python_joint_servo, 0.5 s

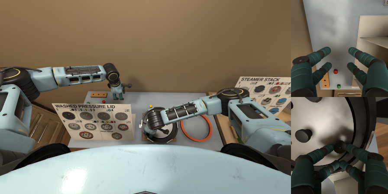R joints 59 26 -111 120 45 -73 -51, 249 -29 88, 3 8 -100, -91 42 0, 21, tips 19 -18 131, 19 20 131, -19 6 127, -19 -6 127. L joints 81 42 -107 98 79 -69 58, 459 171 156, 0 0 -100, -100 3 0, 34, tips 18 25 131, 19 -25 131, -19 -25 131, -19 25 131. Torso joints 907. Base. Head 0 60. Camera 120 0 730, 49 0 -87, 0 -100 0
right.servo_j([1.033, 0.462, -1.933, 2.087, 0.780, -1.280, -0.888])
right.gripper.move(0.021)
right.move_thumb(0.019, -0.018, 0.131)
right.move_index(0.019, 0.020, 0.131)
right.move_middle(-0.019, 0.006, 0.127)
right.move_ring(-0.019, -0.006, 0.127)
left.servo_j([1.414, 0.726, -1.861, 1.710, 1.384, -1.202, 1.008])
left.gripper.move(0.034)
left.move_thumb(0.018, 0.025, 0.131)
left.move_index(0.019, -0.025, 0.131)
left.move_middle(-0.019, -0.025, 0.131)
left.move_ring(-0.019, 0.025, 0.131)
torso.move(0.907)
base.move(0.000, 0.000, 0.000)
head.move(-0.001, 1.052)

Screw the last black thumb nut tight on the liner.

right.servo_j([1.221, 0.383, -2.101, 2.092, 0.933, -1.132, -1.721])
right.gripper.move(0.031)
right.move_thumb(0.019, -0.023, 0.131)
right.move_index(0.019, 0.023, 0.131)
right.move_middle(-0.019, 0.022, 0.131)
right.move_ring(-0.019, -0.022, 0.131)
left.move_thumb(0.018, 0.026, 0.131)
left.move_middle(-0.019, -0.024, 0.131)
